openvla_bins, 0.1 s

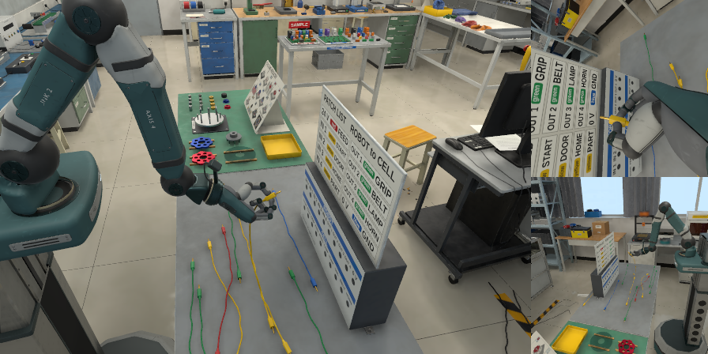R 19 49 857, 82 -28 49, 37 92 -9, 2, tips 18 34 106, 18 57 108, 6 45 63. Base. Camera 889, 1 -81 -58

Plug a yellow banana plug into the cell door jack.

133 121 106 134 137 131 0 128 128 128 128 128 128 128 128 128 128 128 128
